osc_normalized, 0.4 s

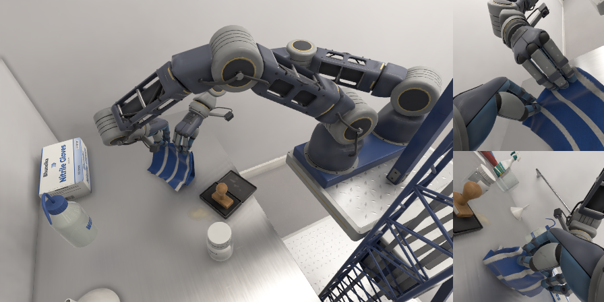R 385 546 101, -14 36 -92, -53 76 37, 0, tips 12 31 105, 18 43 106, 3 44 106, -10 39 102. L 449 588 104, 12 -15 -98, -65 74 -19, 0, tips 14 -31 104, 16 -44 106, 3 -41 105, -11 -38 103. Camera -163 643 646, 64 -28 -71, -42 -91 -2

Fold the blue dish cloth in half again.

[0.081, -0.133, -0.115, 0.027, 0.054, 0.014, 1.00, 0.000, 0.000, 0.000, 0.000, 0.000, 0.000, 0.000, 0.000, 0.000, 0.000, 0.000, 0.000, 0.085, -0.123, -0.128, -0.037, -0.024, -0.025, 1.00, 0.000, 0.000, 0.000, 0.000, 0.000, 0.000, 0.000, 0.000, 0.000, 0.000, 0.000, 0.000]
